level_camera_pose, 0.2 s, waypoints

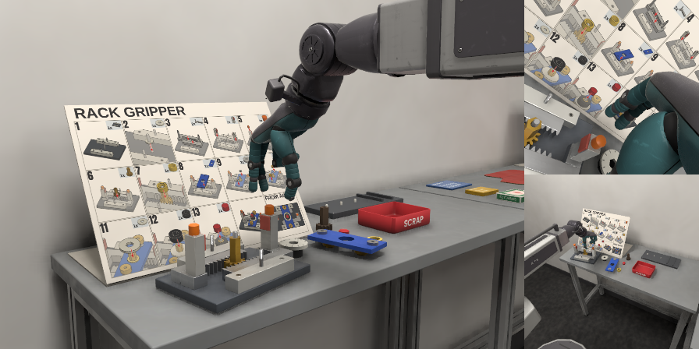R 15 141 744, 0 100 0, -60 0 80, 62, tips 15 7 122, 24 87 123, 6 81 123, -8 31 78, -18 32 70. Camera 280, 0 16 99, 100 1 0
R504535436500600500440500580062t500500500i500500500m500500500r500500500l500500500

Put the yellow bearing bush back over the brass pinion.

R515539443500600500437500578049t500507500i500490500m500495500r500500499l500499500
